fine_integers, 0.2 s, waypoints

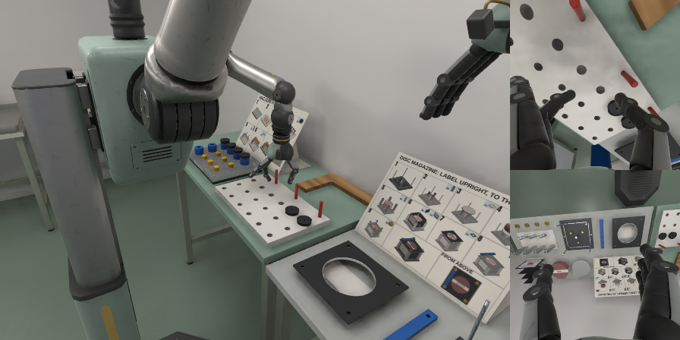R 402 -539 499, 0 0 -100, 0 100 0, 126, tips 0 -75 145, 23 74 147, 0 74 147, -23 74 147. L 513 97 85, 0 0 -100, 71 -71 0, 60, tips 0 40 145, 23 -98 133, 0 -38 146, -23 -101 130. Base. Camera -68 -729 622, 45 77 -45, 87 -50 1
40219,-53882,49855,1,-31393,-8,12610,0,-7531,14509,2303,7364,14674,0,7364,14674,-2303,7364,14674,51310,9665,8474,-28987,-12013,-36,5970,0,3971,14458,2303,-9820,13302,0,-3769,14635,-2303,-10136,12996,0,0,0

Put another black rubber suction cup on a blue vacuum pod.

40228,-53921,49834,0,-31405,-7,12610,0,-7528,14510,2303,7360,14675,0,7360,14675,-2303,7360,14675,50613,1281,6244,-28884,-11997,62,6021,0,3981,14463,2303,-10241,12884,0,-3805,14639,-2303,-10146,12974,-18,-66,-2
